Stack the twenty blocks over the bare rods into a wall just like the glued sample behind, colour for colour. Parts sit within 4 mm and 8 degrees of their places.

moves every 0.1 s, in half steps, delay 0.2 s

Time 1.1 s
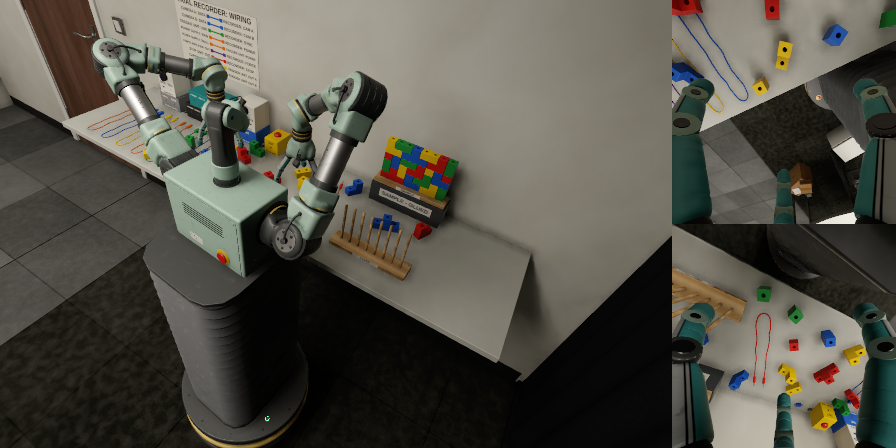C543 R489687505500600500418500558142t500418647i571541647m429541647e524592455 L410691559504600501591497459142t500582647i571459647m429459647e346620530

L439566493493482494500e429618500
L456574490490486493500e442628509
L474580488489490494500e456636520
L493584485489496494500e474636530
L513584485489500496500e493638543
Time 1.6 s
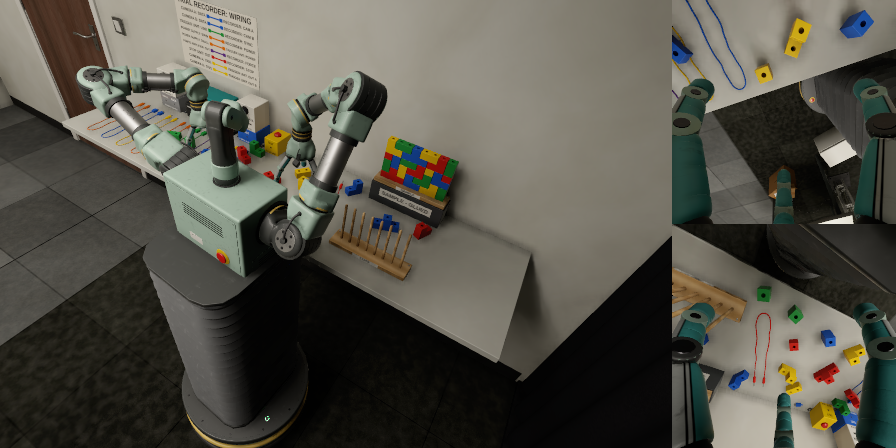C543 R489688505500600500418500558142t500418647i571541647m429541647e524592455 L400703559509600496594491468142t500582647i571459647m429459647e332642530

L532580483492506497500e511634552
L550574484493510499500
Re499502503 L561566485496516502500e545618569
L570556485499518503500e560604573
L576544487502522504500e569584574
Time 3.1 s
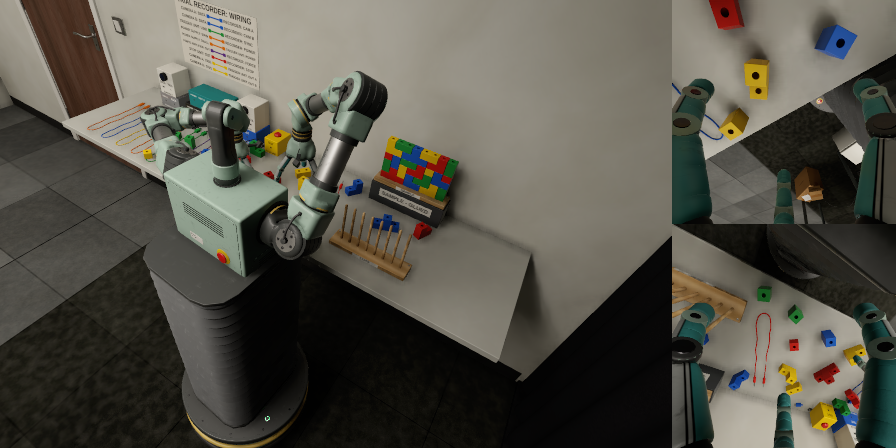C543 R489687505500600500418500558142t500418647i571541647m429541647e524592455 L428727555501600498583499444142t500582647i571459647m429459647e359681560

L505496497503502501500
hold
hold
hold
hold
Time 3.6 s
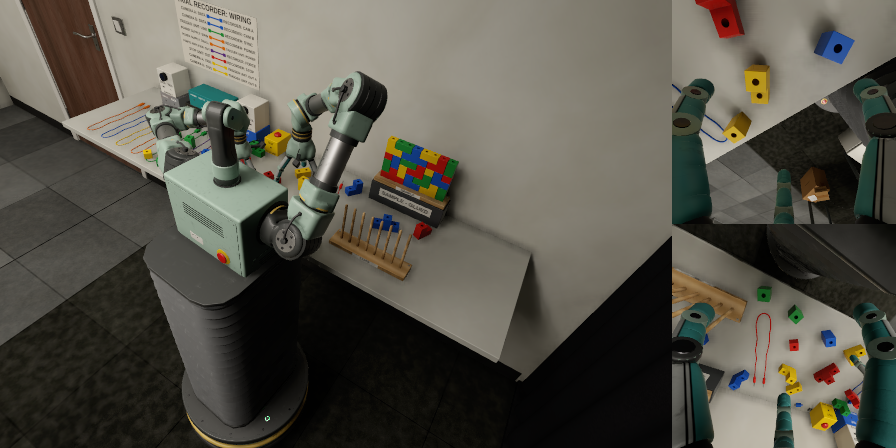C543 R489687505500600500418500558142t500418647i571541647m429541647e524592455 L430726555500600500582500442142t500582647i571459647m429459647e362681561

hold
L502496495
hold
L501494493
hold
L500496496
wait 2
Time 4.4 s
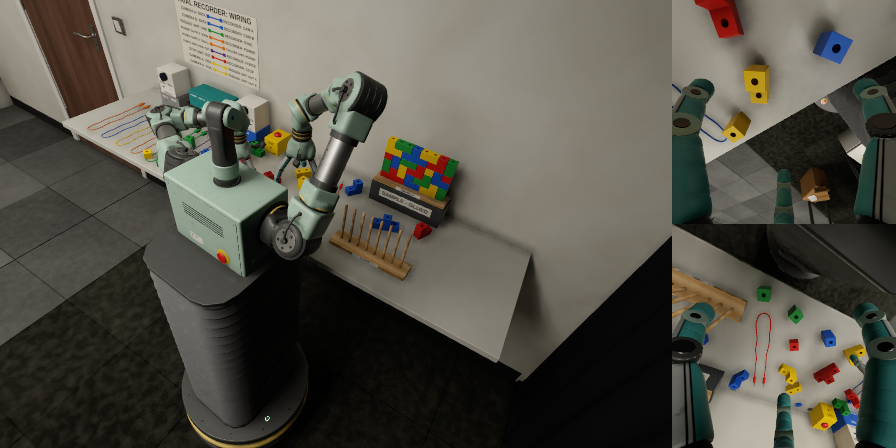C543 R489688505500600500418500558142t500418647i571541647m429541647e524592455 L430726554500600500582500442142t500582647i571459647m429459647e362681562

L497498503t500492500i493504500m507504500
L492498510501498502500t500488500i489506500m511506500
L482498524504494505500t500489500i490506500m510506500
L473496537506492508500t500491500i491505500m509505500
L462496551508488512500t500494500i490506500m510506500
L455496560509488515500t500495500i490506500m510506500
L452498568510486517500t500495500i491505500m509505500
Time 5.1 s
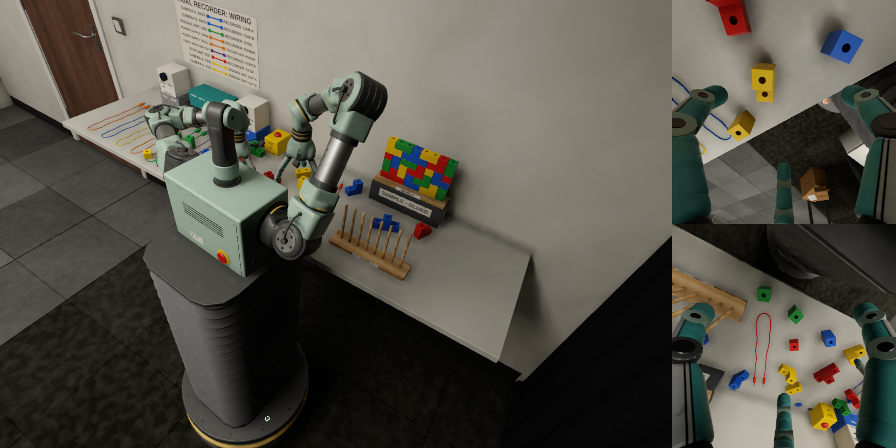C543 R489688505500600500418500558142t500418647i571541647m429541647e524592455 L427726558497600502583503445118t500567647i558467647m442467647e359679561

L450498569510486517500t500493500i490506500m510506500
L451498571510486517500t500492500i490506500m510506500
L451496571510486517500t500492500i490506500m510506500
L449496572510486517500t500492500i490506500m510506500
L449496572510486517500t500491500i496502500m504502500
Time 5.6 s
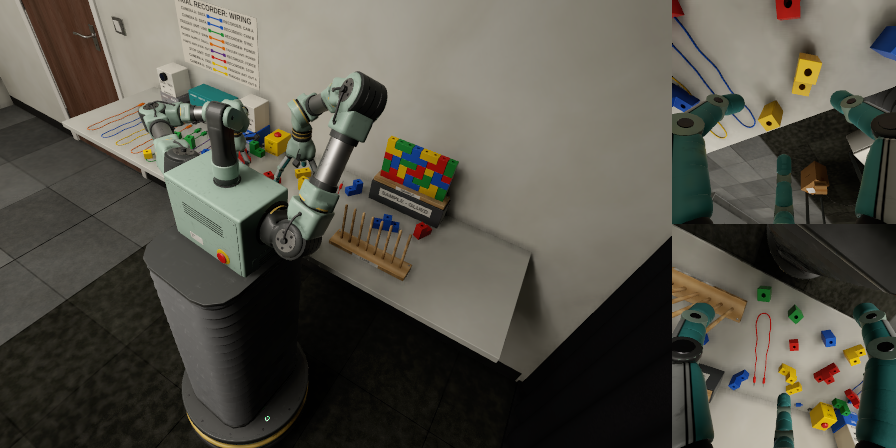C543 R489688505500600500418500558142t500418647i571541647m429541647e524592455 L418726572486599507587515453088t500557647i543476647m457476647e357676559

L449498570510486517500t500492500i495503500m505503500e498476501
L449498570508486518500t500489500e502470504
L449498572508486518500t500497499i495503499m505503499e507472506
L449500572508484518500t500487497i481511494m519511494e510476508
L451508571508486518500t500498500i498501500m502501500e514486511
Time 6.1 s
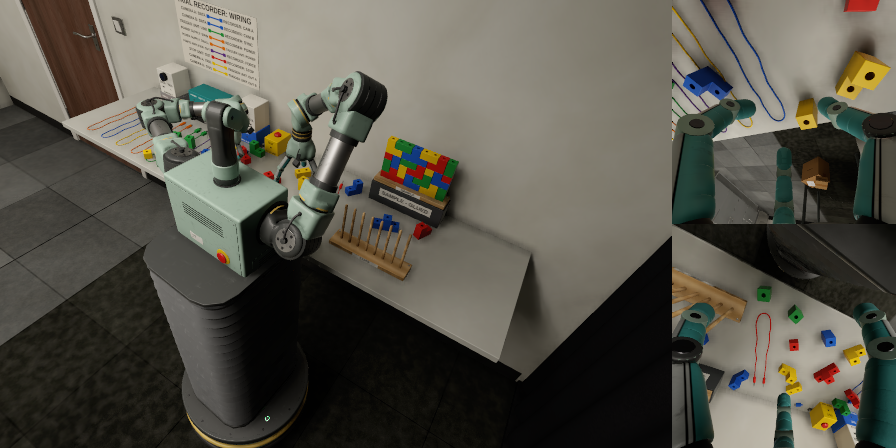C543 R489687505500600500418500558142t500418647i571541647m429541647e524592455 L407726588473596510588529463064t500543647i534481647m466481647e356672559

Re501502506 L449516572508486518500t500488498i490506497m510506497e518486511
L449524572507486519500t500501501i509495502m491495502e523492511
L449530572507486519500e526496514
L449534572507486519500e535500519
L449536572507486519500e538504520
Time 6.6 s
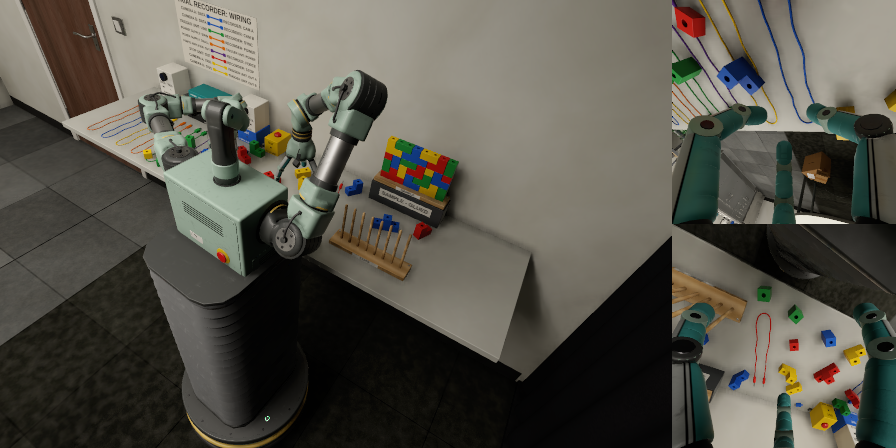C543 R489688505500600500418500558142t500418647i571541647m429541647e524592455 L398729601462592511588539472049t500535646i527485645m473485645e359669561

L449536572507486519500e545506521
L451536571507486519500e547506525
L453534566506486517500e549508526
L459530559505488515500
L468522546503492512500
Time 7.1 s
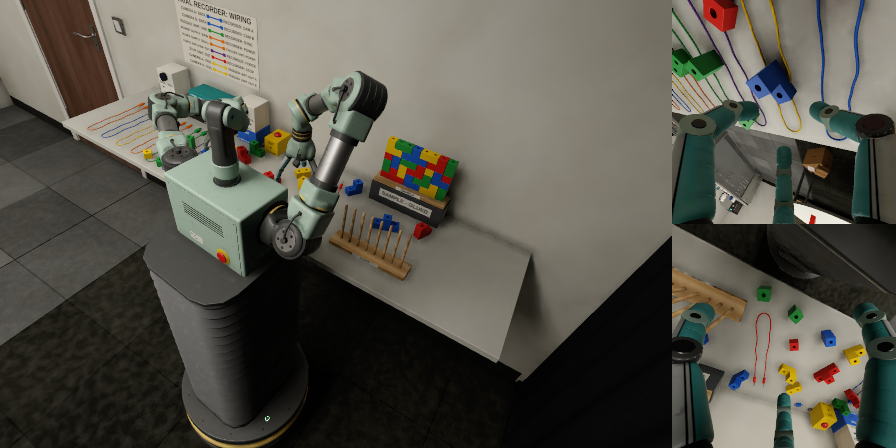C543 R489687505500600500418500558142t500418647i571541647m429541647e524592455 L388737615450586510584551482059t500538646i533481646m467481646e366670565

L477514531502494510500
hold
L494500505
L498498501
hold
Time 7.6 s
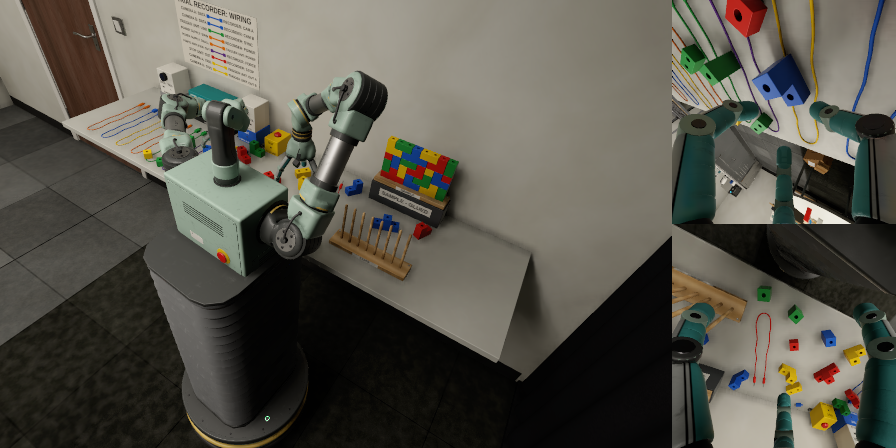C543 R489688505500600500418500558142t500418647i571541647m429541647e524592455 L383741623444582508581557487059t500538646i533481646m467481646e371671567

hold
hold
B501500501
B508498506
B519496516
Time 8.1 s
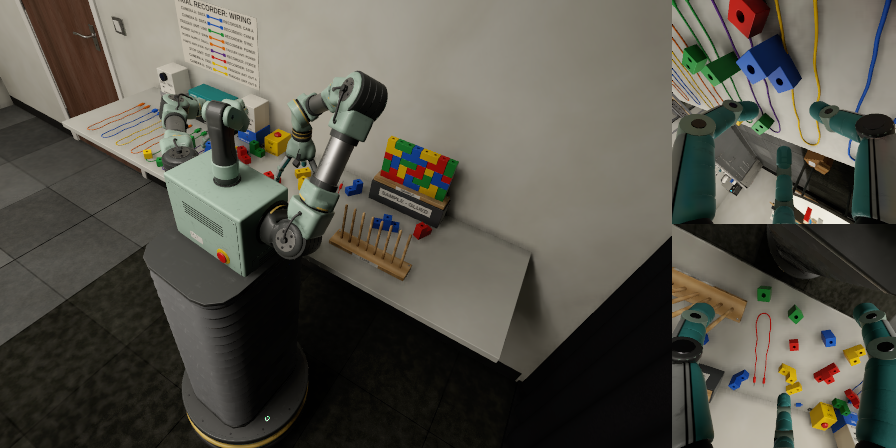C543 R489687505500600500418500558142t500418647i571541647m429541647e524592455 L382741623443582508581557488059t500538646i533481646m467481646e372671567

B529494524
B532494526
B526495520
B513497510
hold
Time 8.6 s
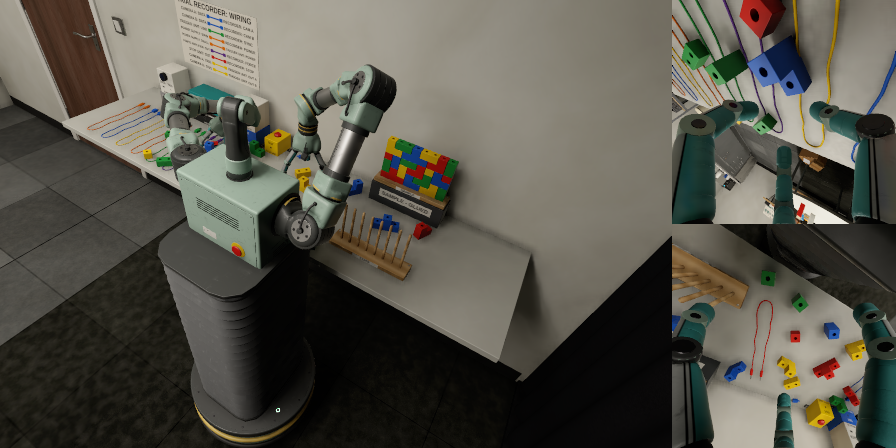C543 R496688520499600499414500552142t500418647i571541647m429541647e532592470 L380742630442582504581558493059t500538646i533481646m467481646e373672571

hold
hold
hold
hold
hold
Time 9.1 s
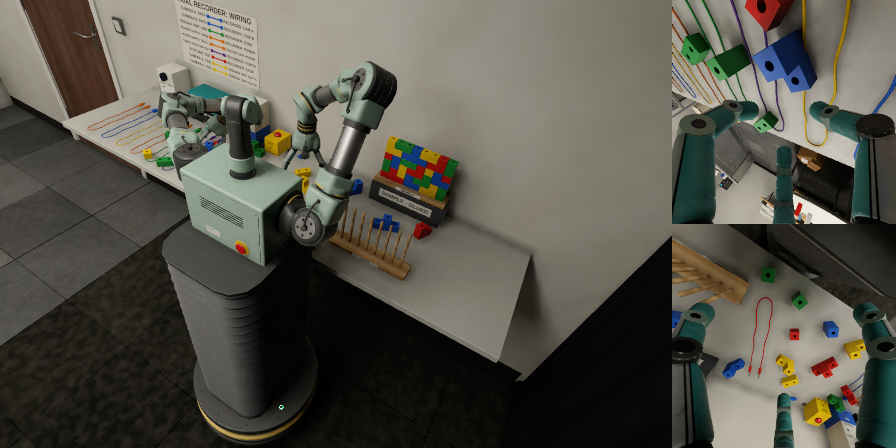C543 R493687516501600500414500551142t500418647i571541647m429541647e532592470 L377740626443582504582557494059t500538646i533481646m467481646e372671570

hold
hold
hold
hold
hold
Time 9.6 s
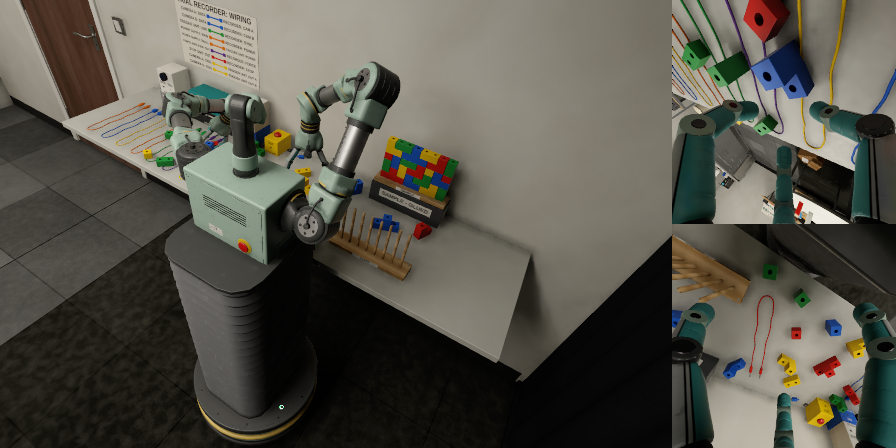C543 R494687518500600500414500551142t500418647i571541647m429541647e532592471 L379741628443582504582557494059t500538646i533481646m467481646e372671570

hold
R503498501500488500500t500504500i497498500m503498500 L502498499
R501498502500474500500t500512500i490494500m510494500
R496496506500446500500i490494500m510494500
R497498512500418500500t500510499i491495499m509495499
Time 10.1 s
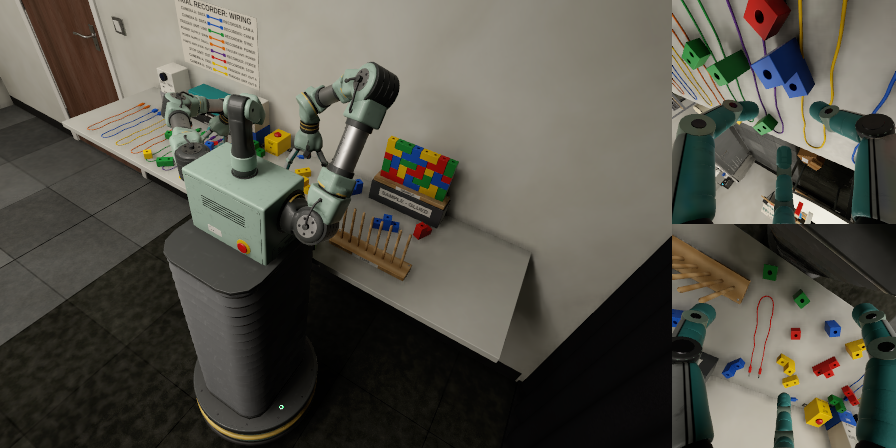C543 R494688518500600500412500547138t500423647i566538647m434538647e533592471 L379741628443582504582557494059t500538646i533481646m467481646e372671571

R496498520500390500500t500506500i491495500m509495500
R498500525500368500500t500505500i490495500m510495500
R498498529501356502500t500505500i490494500m510494500
R496498530501350502500t500506500i490494500m510494500
R496498528501348502500t500508500i490494500m510494500
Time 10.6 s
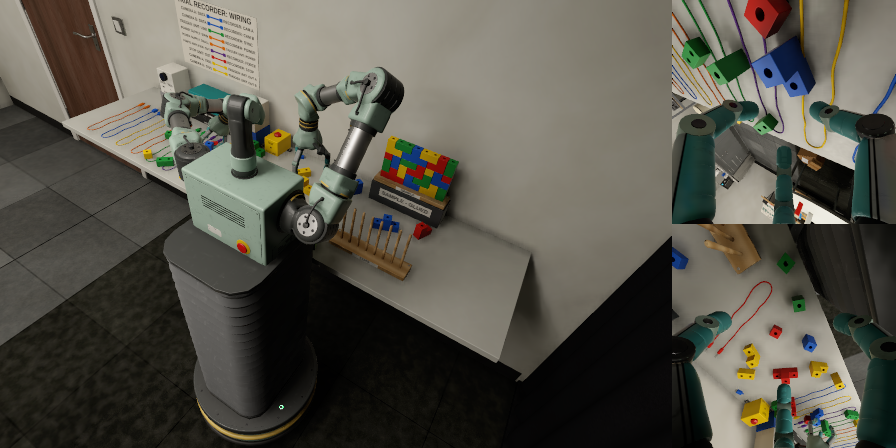C543 R493688523500600499404500471103t500437647i550529647m450529647e539598477 L378741628443582504582557494059t500538646i533481646m467481646e372671570

R496498528503348501500t500508500i490494500m510494500
R496498528502348499500t500509500i490494500m510494500e513536538 L500494496
R496498528502346499500t500509500i491495500m509495500e508534536
R496498528502346499500t500509500i495498500m505497500e505532535
R496498528500346500500t500510500i496498500m504498500e505534535
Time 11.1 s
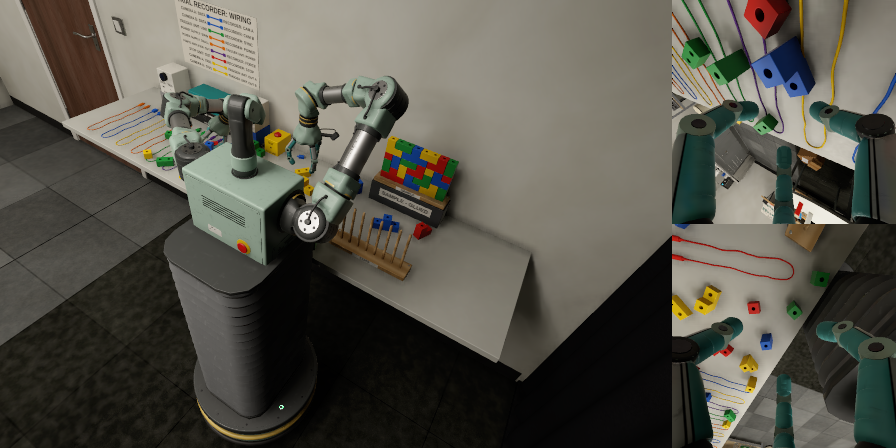C543 R492687529500600500473500404072t500450647i536520647m464520647e543606484 L378741628443582504582557494059t500538646i533481646m467481646e372671570

R496496530500346500500t500501500e504532533
R498498529500346500500t500508499i487492497m513493497e502532532
R497498528500346500500t500504500i499499500m501500500e499530531
R497498528500348500500t500505500i502501500m498501500e496528530
R496502528500348500500t500503500e496528528
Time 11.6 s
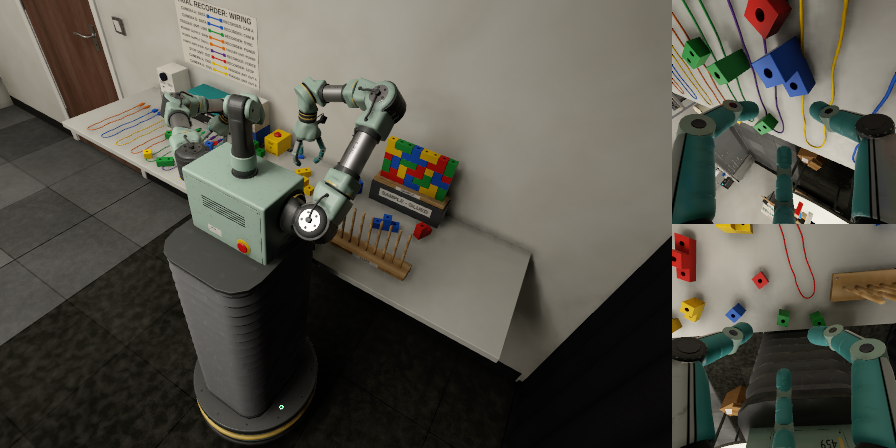C543 R492687535500600500559500419053t500459646i527516646m473516646e544611490 L378741628443582504582557494059t500538646i533481646m467481646e372671570

R496504528501346502500t500502500e494528529
R496512528501346502500
R496518528501346502500
R496526528500346500500
R496530528502346499500
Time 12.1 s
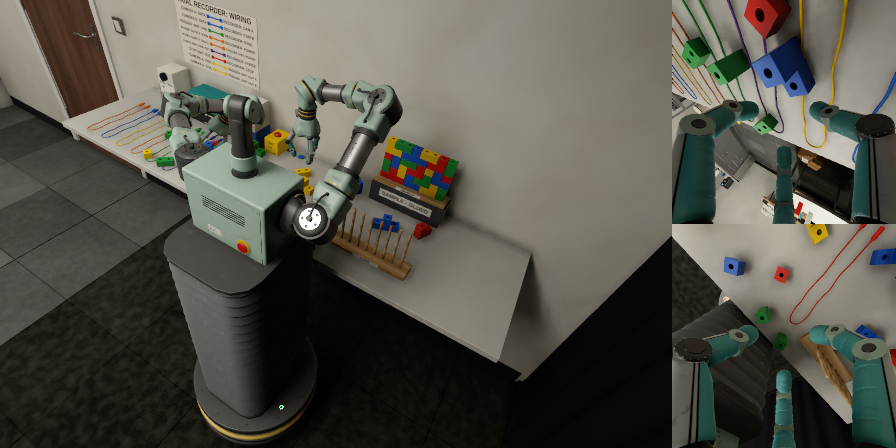C543 R491689541500600500600500507060t500462647i533519646m467519646e543616495 L378741628443582504582557494059t500538646i533481646m467481646e372671570

R496534528502346499500
R496534528503348501500
R497532528500358500500
R497528523500372500500
R499522518500400500500
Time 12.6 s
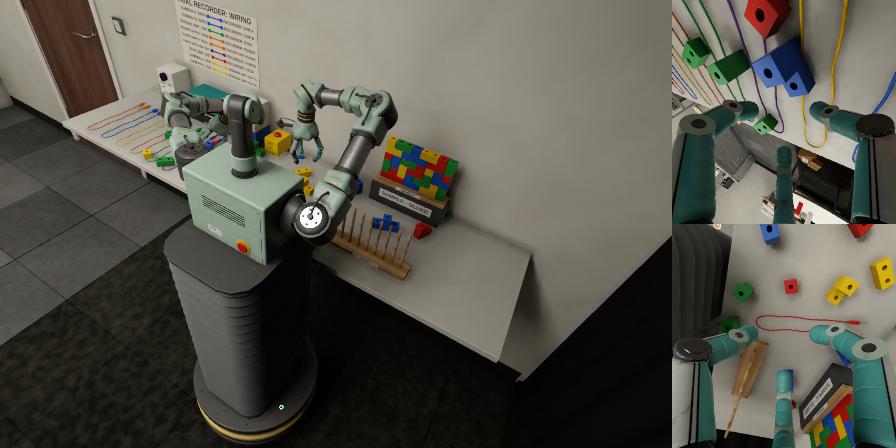C543 R490696547500600500541500591060t500462647i533519646m467519646e542623501 L378741628443582504582557494059t500538646i533481646m467481646e372671570

R499516512500428500500
R500508504500458500500
hold
hold
hold
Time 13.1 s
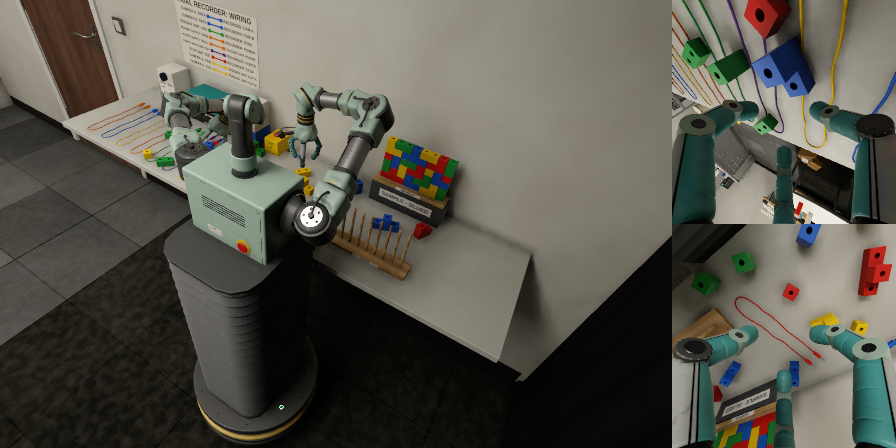C543 R490699550500600499502501600060t500462647i533519646m467519646e541626503 L378741628443582504582557494059t500538646i533481646m467481646e372671570

hold
hold
hold
hold
R501496493
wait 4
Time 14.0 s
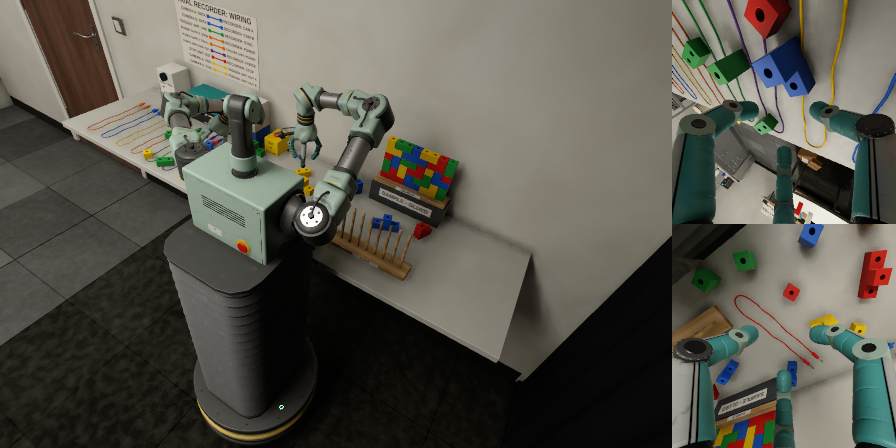C543 R490699549500600500502500600060t500462647i533519646m467519646e541626503 L378741628443582504582557494059t500538646i533481646m467481646e372671570

R500496504504504500500
R498500514511510499500
R495514531522522499500
R492534550531532496500
R488570569541544494500
R486602584550552490500
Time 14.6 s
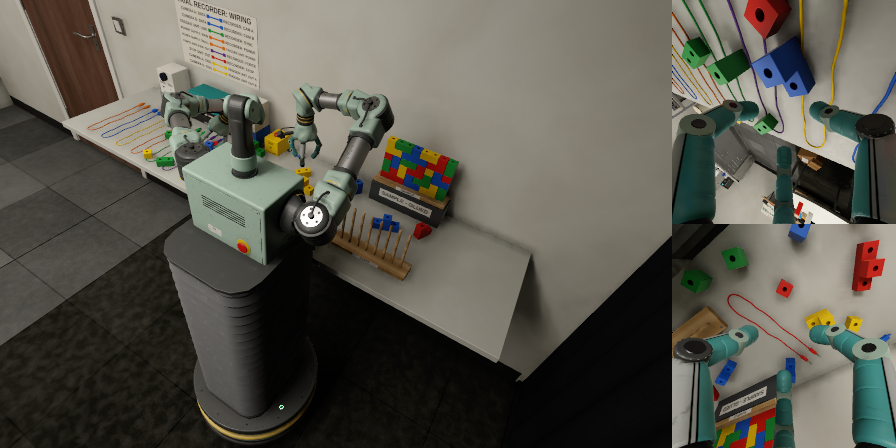C543 R489701554501600508510492599060t500462647i533519646m467519646e541626504 L379741628443582504582557494059t500538646i533481646m467481646e372671570

R480636591553556486500
R479654593556556483500
R478656590553554480500
R480642580545548479500e390622566
R485612562536538483500e416624552
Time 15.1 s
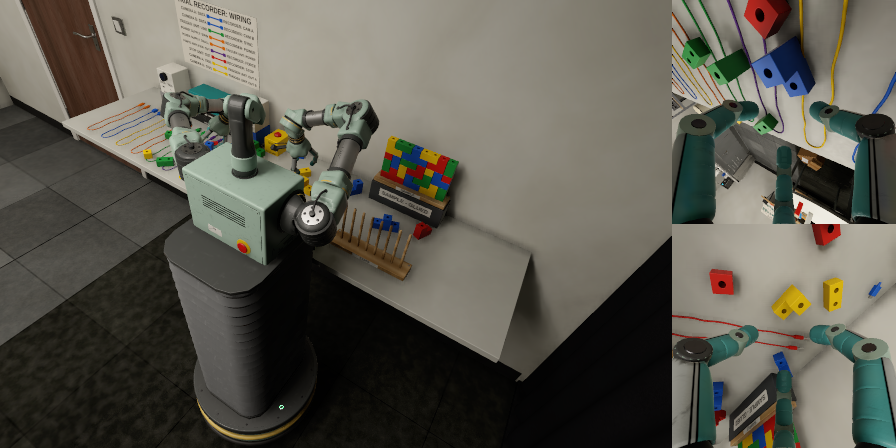C543 R487725572519592536541460582060t500462647i533519646m467519646e528639515 L378741628443582504582557494059t500538646i533481646m467481646e372671570

R489580543526526486500e443608535
R495546522518516492500e467572520
Re481544511
hold
hold
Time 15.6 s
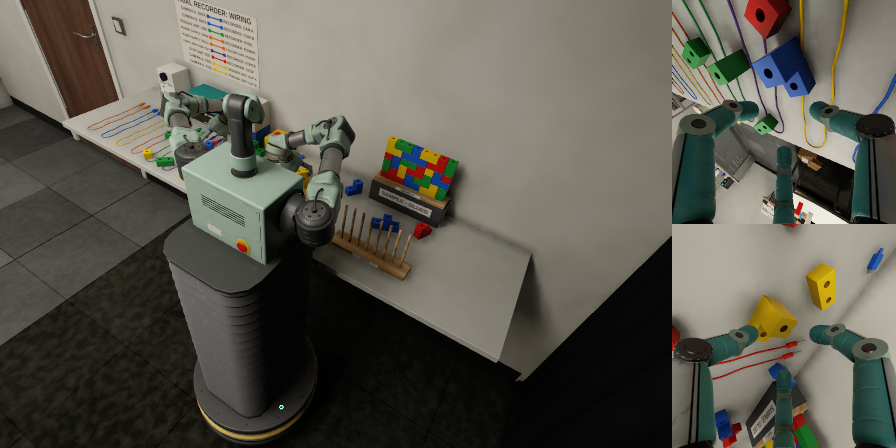C543 R485740582534582546550443565060t500462647i533519646m467519646e516655522 L379741628443582504582557494059t500538646i533481646m467481646e372671570

R502498499500500500500
hold
hold
R501496497
R500498496
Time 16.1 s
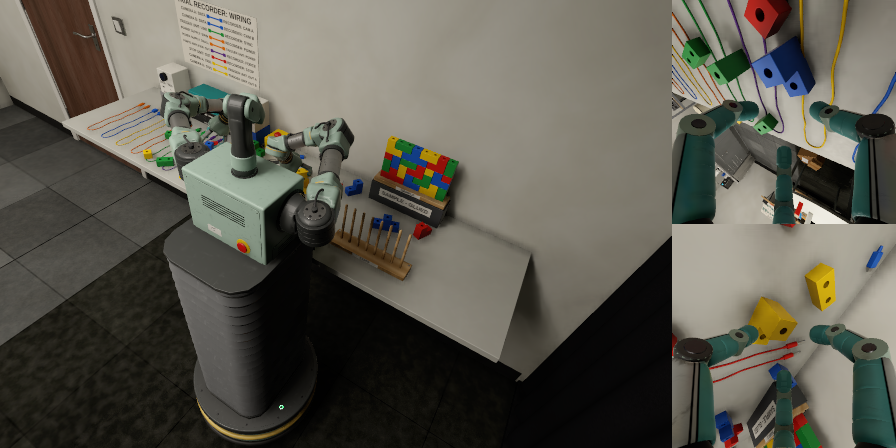C543 R485741582535582546550443565060t500462647i533519646m467519646e516656522 L378741628443582504582557494059t500538646i533481646m467481646e372671570

R501514497500502500500
R499532498
R499550498
R499560498
R501554497
R500544496e494552505
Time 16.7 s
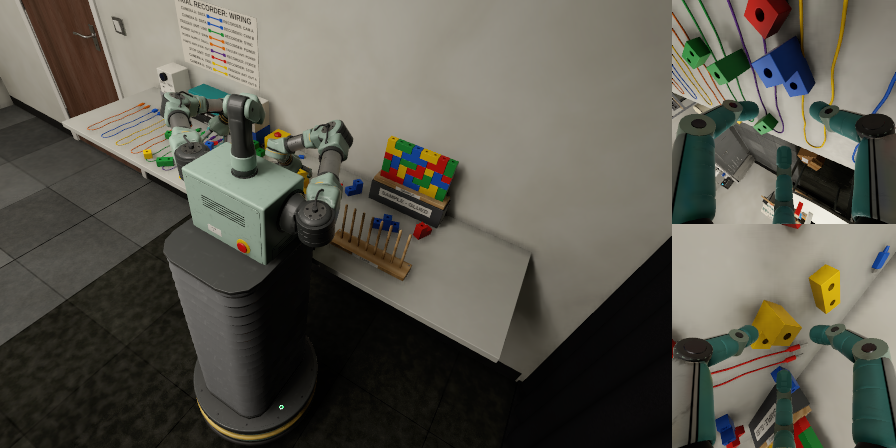C543 R485747582535582545551443565060t500462647i533519646m467519646e515661523 L378741628443582504582557494059t500538646i533481646m467481646e372671570

R501526497
hold
hold
hold
hold
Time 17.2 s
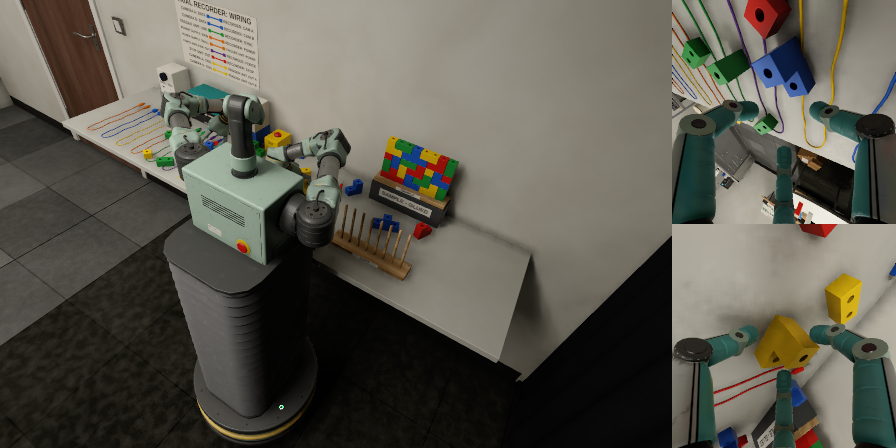C543 R485753582535582545551443565060t500462647i533519646m467519646e515667523 L379741628443582504582557494059t500538646i533481646m467481646e372671570

Ri492495500m508495500
Ri490494501m510494501
Ri490494501m510494501
Ri491495500m509495500
Rm509495499
Ri489494498m513493497
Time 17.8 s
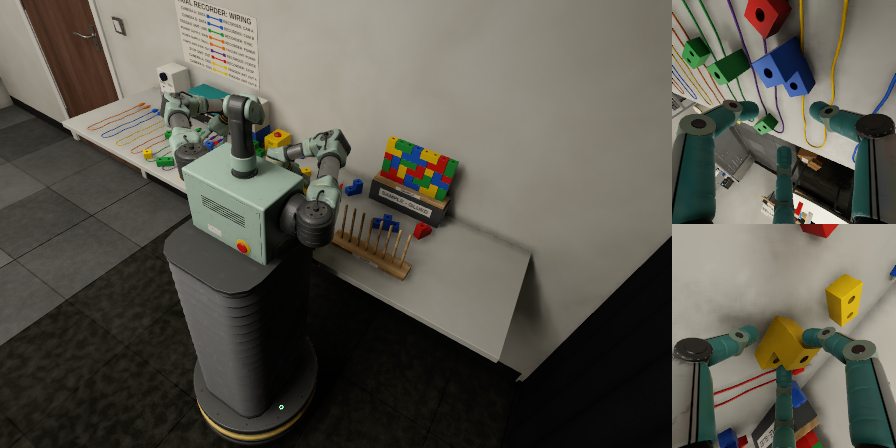C543 R485753582535582545551443565047t500462647i524514648m476514648e515667523 L378741628443582504582557494059t500538646i533481646m467481646e372671570

Ri485493496m515493496
R500500496i483494494m517493494
Ri480494492m520494492
Ri479496492m521496492
Ri478498491m522498491
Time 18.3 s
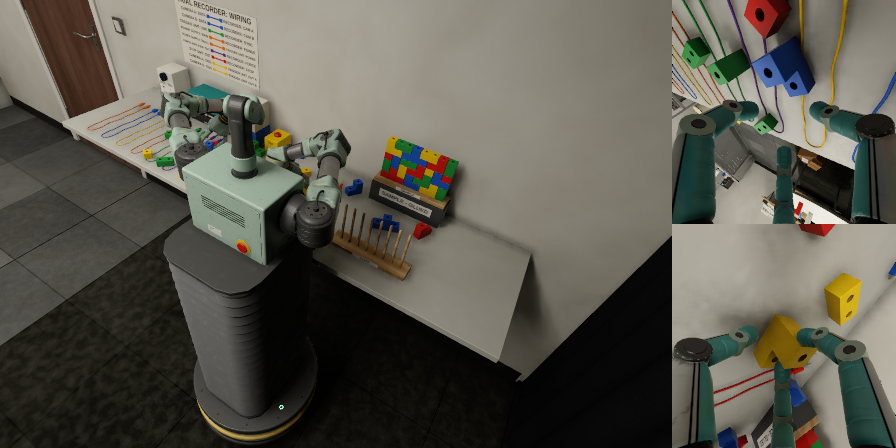C543 R485753582535582546551442564042t500462647i522510648m478510648e515667523 L378741628443582504582557494059t500538646i533481646m467481646e372671570

hold
hold
R500492496 L508496494500494500500
R500478496 L517496490500486500500
R504454494500502500500 L534496484500470500500e548494522
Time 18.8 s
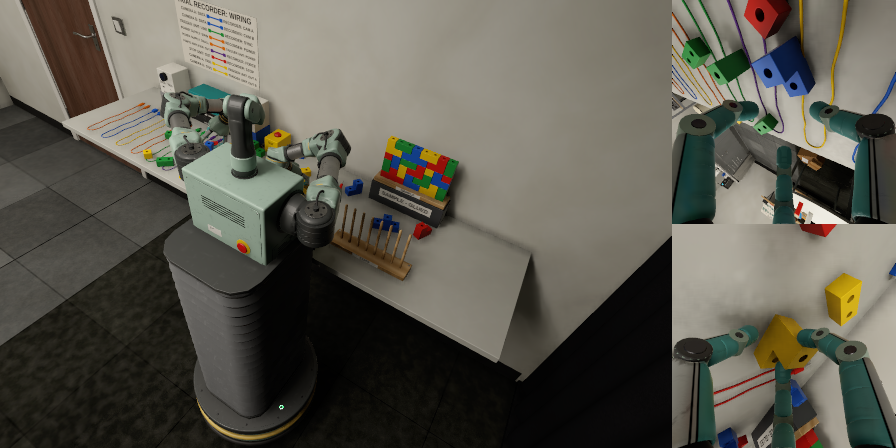C543 R485753582535582545550443565043t500462647i522511648m478511648e515667523 L379741627443582503582557495059t500538646i533481646m467481646e372671570

R509430491500508500500 L549496477500454500500
R524406476500522500500 L566494472500438500500
R543390456500540500500 L577494467500426500500
R571380430500566500500 L586496462500418500500
R596378407498588501500 L590496461500416500500
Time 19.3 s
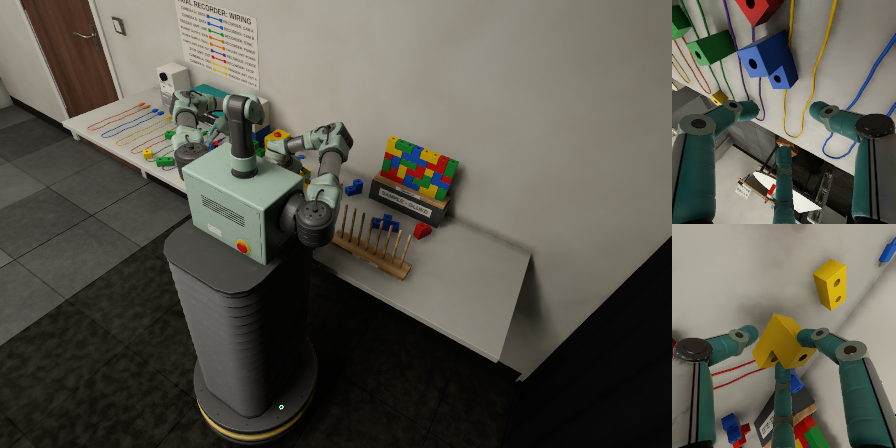C543 R489738578540582541558443558043t500462647i522511648m478511648e517657522 L389741623445582484579557522059t500538646i533481646m467481646e383671575

R613376391498606501500e549412468 L590496461500414500500
R624376381498616501500e563416460 L590496461500414500500
R630376376498620501500e575420452 L589496459500414500500
R632380375498622501500e585426445 L589498459500416500500
R633394373498622501500e596440440 L586496458500416500500
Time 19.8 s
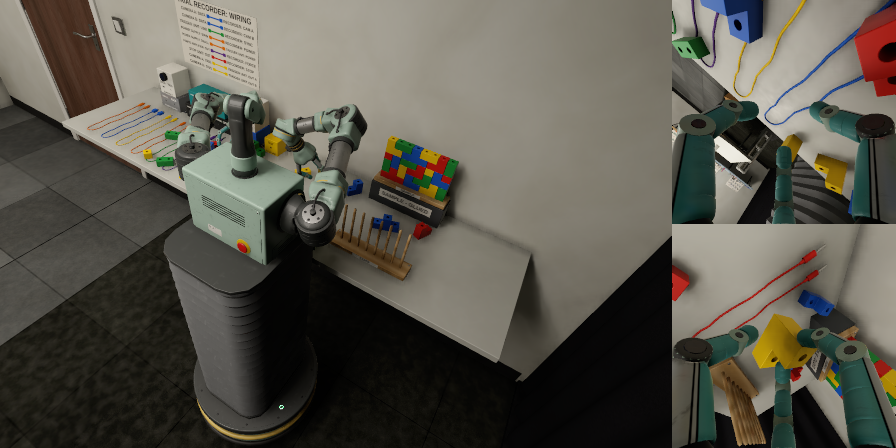C543 R511716557556583506582444508043t500462647i522511648m478511648e527639515 L407741615462582457554557561059t500538646i533481646m467481646e398674578

R633412373500622500500e606456433 L586496458500416500500
R635440372500622500500e619480429 L585496456500414500500
R636464371500622500500 L585498456500414500500
R639480372498622501500 L585496456500414500500
R639490372498622501500 L585496456500414500500
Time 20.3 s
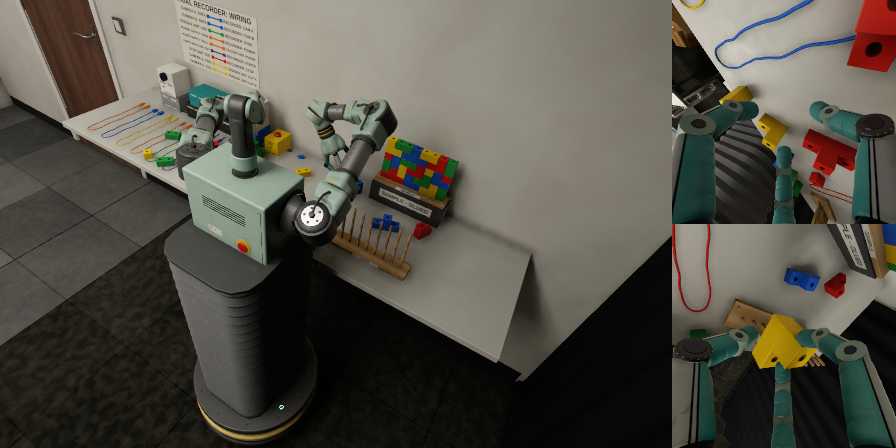C543 R534702535545584469568445451043t500462647i522511648m478511648e549630501 L422741608487582444518557580059t500538646i533481646m467481646e399679578

R639496372498622501500 L585496454498414501500
R638498370500622500500 L583496455500414500500
R637498368500620500500 L577494458500418500500e448578469
R636498369500618500500 L569492464499426498500e460576470
R627498375500610500500 L555492470499442498500
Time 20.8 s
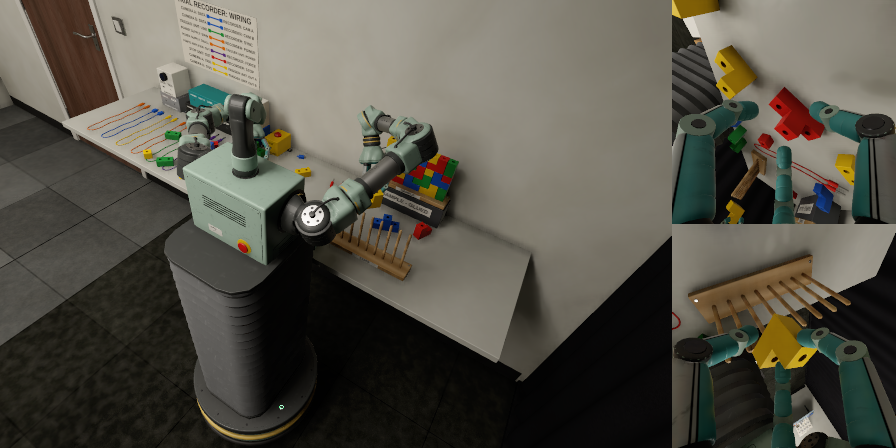C543 R559702511508584446512446417043t500462647i522511648m478511648e576635476 L439742601518582446473557578059t500538646i533481646m467481646e388690574

R613498388500600500500 L537492481499458498500
R588498413499578498500 L523494487
R562500438499556498500
R534498464
R516498482 L499500498500498500500
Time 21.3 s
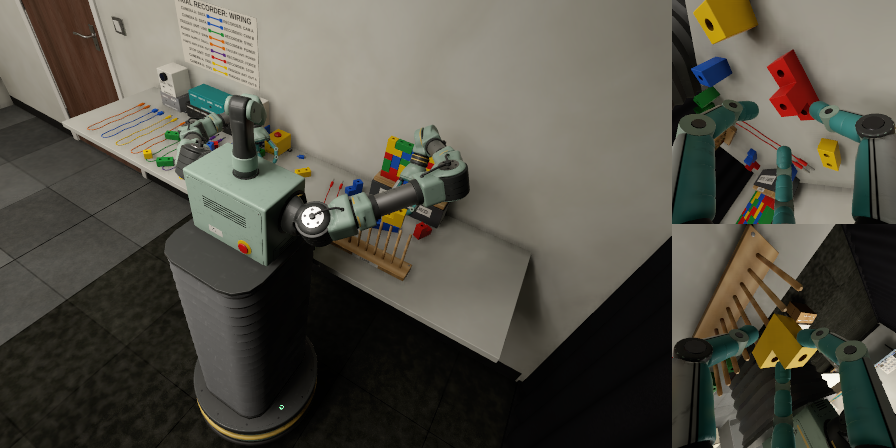C543 R579702491475584452461446425043t500462647i522511648m478511648e589641449 L447741597532582453454557568059t500538646i533481646m467481646e383698570

hold
hold
hold
hold
hold
hold
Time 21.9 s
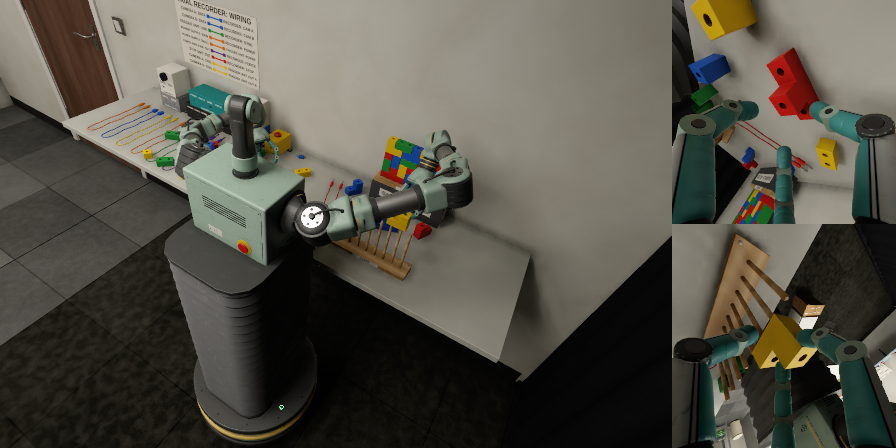C543 R581702489473584453457446428043t500462647i522511648m478511648e590642446 L447741597533582453453557567059t500538646i533481646m467481646e383698570

R497498499
L497496497
hold
R497498499
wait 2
R499508498495502504500 L499516494
R500520500492502506500 L498532492
R501530497490502507500 L498552492497500499500
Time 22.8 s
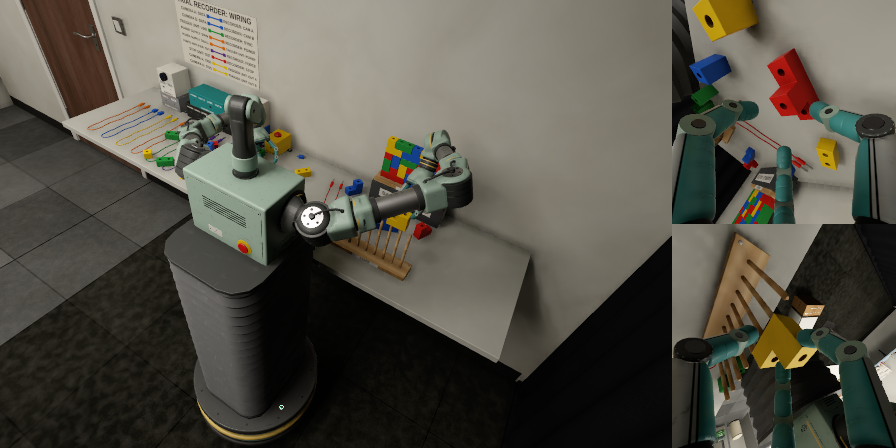C543 R581702489472584453457446428043t500462647i522511648m478511648e590642447 L447741597533582453453557567059t500538646i533481646m467481646e383698570

R500536500 L497560495
R499546498 L498556496
R499556498 L498544496
R498578496 L498526496
R498596496
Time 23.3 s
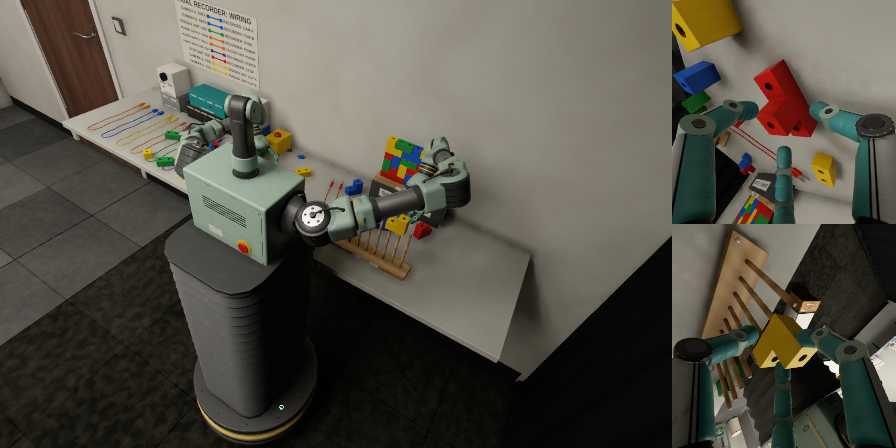C543 R581709489470581450458441431043t500462647i522511648m478511648e591646450 L447751596533581452453558566059t500538646i533481646m467481646e384703569

R498610496
R497618497 L499500498
R497620497
R497618497
R497606497
